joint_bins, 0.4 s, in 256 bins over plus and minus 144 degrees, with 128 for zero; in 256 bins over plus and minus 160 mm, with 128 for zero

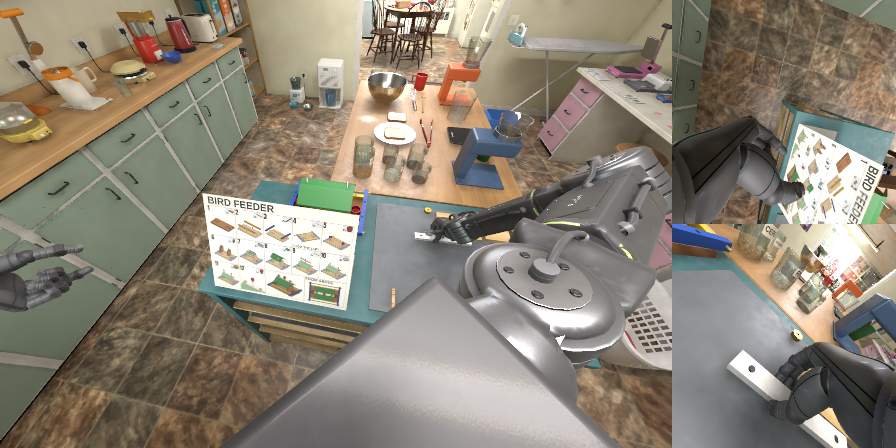R joints 74 92 -137 93 0 -27 128, 289 -597 22, -1 0 -100, 71 -70 -1, 21, tips 12 20 104, 20 53 106, 5 54 105, -8 34 55, -18 33 49. L joints 117 65 -118 108 117 -59 135, 505 201 355, 22 -89 -40, 2 -41 91, 25, tips 13 -13 105, 13 -66 106, 6 -37 62, -8 -34 56, -18 -33 50. Torso joints 881. Base. Head -35 52. Camera 114 -44 685, 50 -35 -79, -57 -82 0

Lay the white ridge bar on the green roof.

128 128 128 128 128 128 128 13 129 135 125 128 124 127 127 124 127 128 128 125 129 129 125 128 128 128 128 128 128 128 80 128 128 128 128 128 128 128 128 128 128 128 128 128 128 128 128 128 128 128 128 128
